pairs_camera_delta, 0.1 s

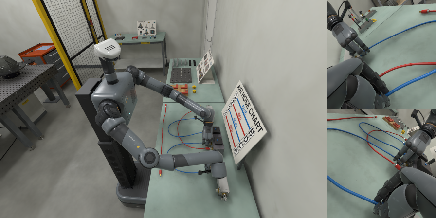R 277 384 1002, 6 76 64, 7 -64 76, 4, tips 17 38 123, 24 56 125, 6 60 124, -13 42 57. L 299 245 1165, 7 77 64, 14 -64 76, 4, tips 18 -35 123, 24 -54 125, 6 -57 125, -13 -42 57. Base. Camera 1012, -8 -76 -64

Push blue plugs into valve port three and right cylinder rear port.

R: position x=+16 y=+1 z=-2 rotation rx=-0.1 ry=+0.7 rz=-0.4 grip=-4 thumb thumb_x=+6 thumb_y=+40 thumb_z=-22 index index_x=-2 index_y=-24 index_z=-11 middle middle_x=+0 middle_y=-19 middle_z=-10 ring ring_x=+0 ring_y=+0 ring_z=+0 | L: position x=+15 y=+0 z=+1 rotation rx=-0.1 ry=+0.1 rz=-0.7 grip=-4 thumb thumb_x=+5 thumb_y=-40 thumb_z=-21 index index_x=-2 index_y=+23 index_z=-11 middle middle_x=+0 middle_y=+20 middle_z=-11 ring ring_x=+0 ring_y=+0 ring_z=+0 | base forward=+0 left=+0 turn_left=+0.0
